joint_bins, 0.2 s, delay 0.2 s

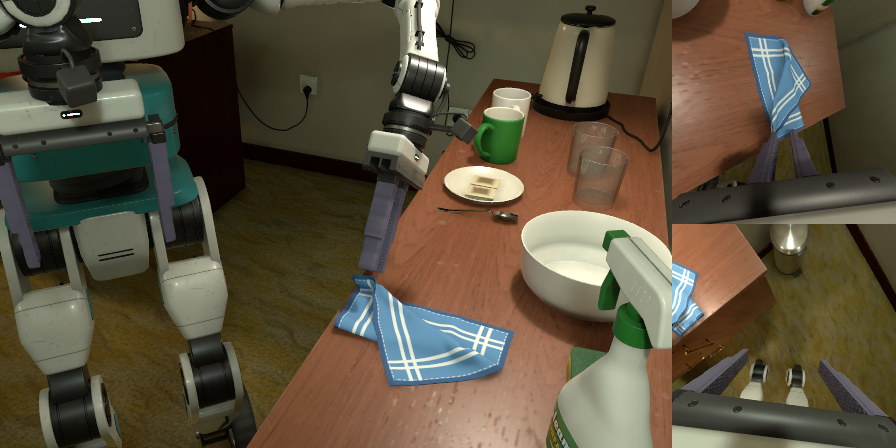R joints 92 11 -79 88 -89 101 -102, 441 3 967, 0 0 -100, 0 -100 0, 128. L joints 18 90 -36 115 100 -41 57, 439 330 854, 40 -43 -81, 51 -63 58, 22. Torso joints 330. Camera 1045 34 1315, -80 32 -51, 37 93 0

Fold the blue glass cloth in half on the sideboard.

128 128 128 128 128 128 128 255 153 100 129 114 113 81 113 44 128
